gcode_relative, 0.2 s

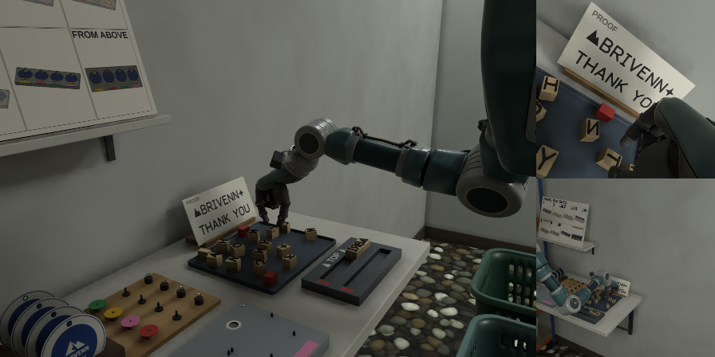R 535 -389 47, 1 0 -100, 98 -18 1, 13, tips 15 27 124, 15 67 125, 7 43 74, -10 40 66, -22 39 59. Base. Camera 87 390 412, 49 -83 -29, -87 -50 -3

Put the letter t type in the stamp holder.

G91 G1 X0.1 Y0.7 Z-1.3 A0.0 B0.0 C0.0 S16.7
M100 (thumb) 0.0 -1.7 -0.3
M100 (index) 0.2 1.6 -0.2
